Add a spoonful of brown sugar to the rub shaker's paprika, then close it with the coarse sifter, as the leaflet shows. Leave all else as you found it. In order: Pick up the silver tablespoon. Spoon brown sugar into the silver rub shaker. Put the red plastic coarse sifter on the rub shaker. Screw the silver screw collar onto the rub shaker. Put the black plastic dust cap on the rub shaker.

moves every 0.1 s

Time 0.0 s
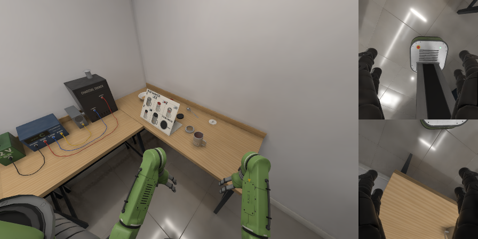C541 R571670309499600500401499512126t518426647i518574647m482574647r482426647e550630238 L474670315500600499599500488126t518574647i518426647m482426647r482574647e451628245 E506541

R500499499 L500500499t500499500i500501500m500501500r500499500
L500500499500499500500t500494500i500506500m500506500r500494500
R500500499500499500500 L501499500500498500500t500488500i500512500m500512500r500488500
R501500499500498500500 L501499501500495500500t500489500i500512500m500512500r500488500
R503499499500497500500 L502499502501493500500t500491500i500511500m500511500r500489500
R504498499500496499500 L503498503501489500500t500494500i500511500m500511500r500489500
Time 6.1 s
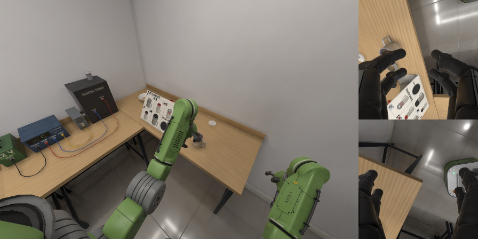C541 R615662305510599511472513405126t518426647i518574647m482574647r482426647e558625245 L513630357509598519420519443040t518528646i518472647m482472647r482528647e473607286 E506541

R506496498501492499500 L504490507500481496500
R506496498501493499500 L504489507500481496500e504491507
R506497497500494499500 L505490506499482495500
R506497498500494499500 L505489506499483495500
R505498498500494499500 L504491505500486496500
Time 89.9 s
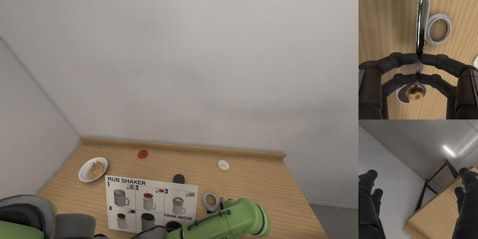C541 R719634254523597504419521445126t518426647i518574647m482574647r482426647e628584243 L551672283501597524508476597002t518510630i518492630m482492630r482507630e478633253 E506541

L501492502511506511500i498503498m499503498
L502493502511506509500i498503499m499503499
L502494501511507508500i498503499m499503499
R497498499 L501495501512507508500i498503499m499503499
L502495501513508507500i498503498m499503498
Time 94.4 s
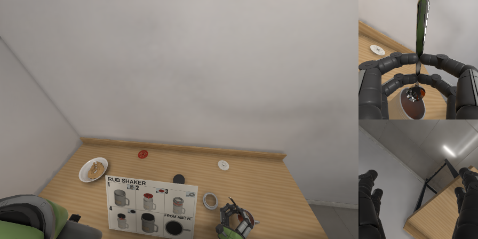C541 R719635254523597504419521445126t518426647i518574647m482574647r482426647e628585243 L561659287555496584563436456002t518509630i518492630m482492630r482507630e454643246 E506541

R498484499e501484500 L499485499i498503499m498503498e502484500
R497488499 L499489499i498503499m498503498
L499495499i498503498m498503498
Li498503498m498503498
R499499500 Li498503498m498503498
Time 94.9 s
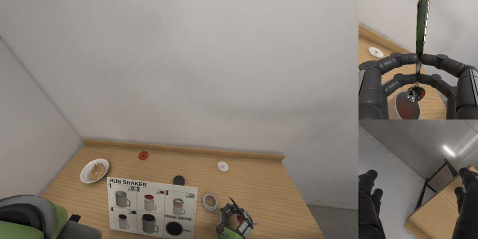C541 R719634254523597504419521445126t518426647i518574647m482574647r482426647e628584243 L562659287555496584563436456002t518509630i518492630m482492630r482506630e455642246 E506541

Li498503498m498503498
Li498503498m498503498
Li498503498m498503498
L498498500499499500500i498503498m498503498
L499497501497497500500i498503499m498503498
L500495501495495499500i498503499m498503498
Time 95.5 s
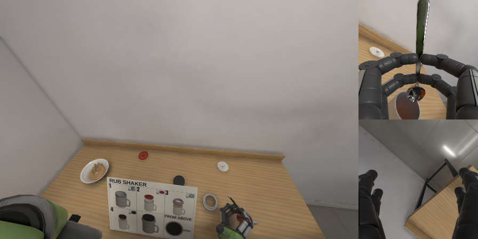C541 R719634254523597504419521445126t518426647i518574647m482574647r482426647e628584243 L561658288553497585564435458002t518509630i518492630m482492630r482506630e455642246 E506541

L500493503494492499500i498503499m498503498
R498499499 L500492505491490498500i498503498m498503498
L500492506489488498500i498503498m498503498
L500493508488486497500i498503498m498503498
L500495510487485497500i498503498m498503498
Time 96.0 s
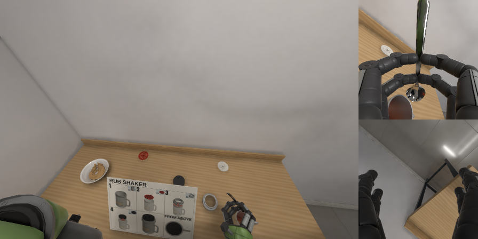C541 R719634254523597504419521445126t518426647i518574647m482574647r482426647e628584243 L561656291537510592567428481002t518509630i518492630m482492630r482506630e464639244 E506541

L500496512487485496500i498503498m498503498
L499497512487486496500i498503498m498503498
L498498513487486496500i498503498m498503498
L498498514487485495500i498503498m498503498
L498498514487485494500i498503499m498503498
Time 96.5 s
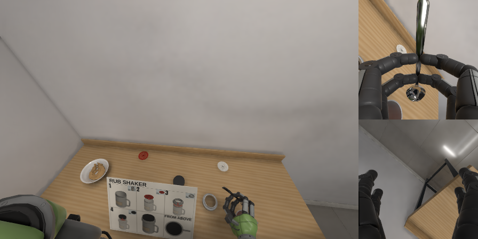C541 R719634254523597504419521445126t518426647i518574647m482574647r482426647e628584243 L561655297514530594562423515002t518509630i518492630m482492630r482506630e476635244 E506541

L498499514488485494500i498503499m498503498
L498500514488485494500i498503498m498503498
L498500514488485494500i498503498m498503498
L498499514488486494500i498503498m498503498
L498499515488486494500i498503498m498503498
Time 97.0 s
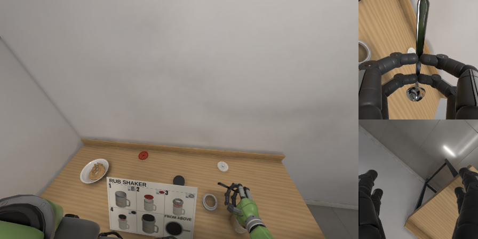C541 R719634254523597504419521445126t518426647i518574647m482574647r482426647e628585243 L560656304494549587546424546002t518509630i518492630m482492630r482506630e487629248 E506541

L498500515489485493500i498503498m498503498
L497501515489485493500i498503499m498503498
L497501514489485493500i498503498m498503498
L497500513490485493500i498503498m498503498
L497499512490485492500i498504498m498503498
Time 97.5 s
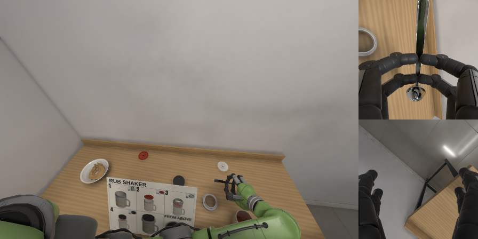C541 R719634254523597504419521445126t518426647i518574647m482574647r482426647e628585243 L559657311481565574524430568002t518509630i518492630m482492630r482506630e497623254 E506541

L497500512491484492500i498503498m498503498
L496499512491484492500i498503498m498503498
L496499512491484492500i498503498m498503498
L496499511492484491500i498504498m498503498
L496500511493484491500i498504498m498503498
